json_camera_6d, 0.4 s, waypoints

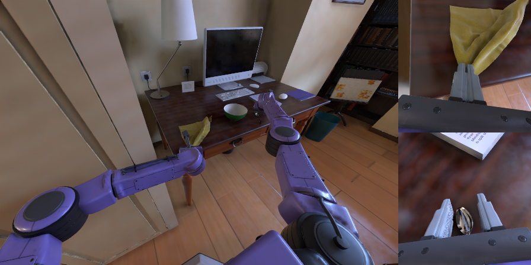R 414 -144 909, 26 13 96, 93 25 -29, 42. L -43 76 656, -9 -11 99, 99 -8 9, 2. Camera 503, 0 -76 -65
{"right": {"position": [0.414, -0.144, 0.909], "rotation": [0.273, -0.960, 0.060, 0.925, 0.245, -0.289], "gripper": 0.042}, "left": {"position": [-0.043, 0.076, 0.656], "rotation": [-0.067, -0.991, -0.116, 0.993, -0.078, 0.086], "gripper": 0.002}}

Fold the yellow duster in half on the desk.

{"right": {"position": [0.414, -0.165, 0.891], "rotation": [0.273, -0.960, 0.058, 0.926, 0.246, -0.287], "gripper": 0.042}, "left": {"position": [-0.043, 0.076, 0.656], "rotation": [-0.068, -0.991, -0.117, 0.993, -0.078, 0.086], "gripper": 0.000}}
